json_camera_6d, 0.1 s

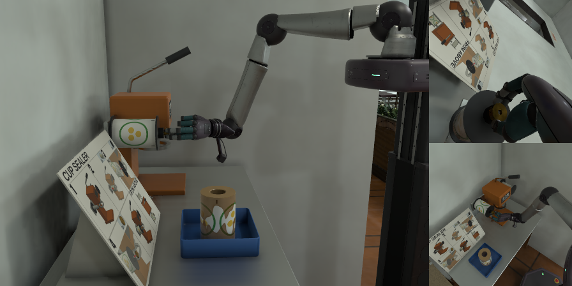R -141 -30 1221, -100 2 -5, 5 2 -100, 24, tips 11 27 124, 25 63 125, 6 67 125, -10 41 59, -21 40 53. Base. Camera 476, 0 -97 -22
{"arm": {"position": [-0.141, -0.030, 1.221], "rotation": [0.016, 1.000, 0.022, 0.055, 0.021, -0.998], "gripper": 0.024, "thumb": [0.011, 0.027, 0.124], "index": [0.025, 0.063, 0.125], "middle": [0.006, 0.067, 0.125], "ring": [-0.010, 0.041, 0.059], "little": [-0.021, 0.040, 0.053]}, "base": [0.000, 0.000, 0.000]}

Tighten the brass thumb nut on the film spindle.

{"arm": {"position": [-0.140, -0.033, 1.221], "rotation": [0.011, 0.993, -0.119, 0.053, -0.119, -0.991], "gripper": 0.009, "thumb": [0.021, 0.037, 0.122], "index": [0.023, 0.060, 0.124], "middle": [0.006, 0.062, 0.123], "ring": [-0.010, 0.041, 0.057], "little": [-0.021, 0.041, 0.052]}, "base": [0.000, 0.000, -0.001]}
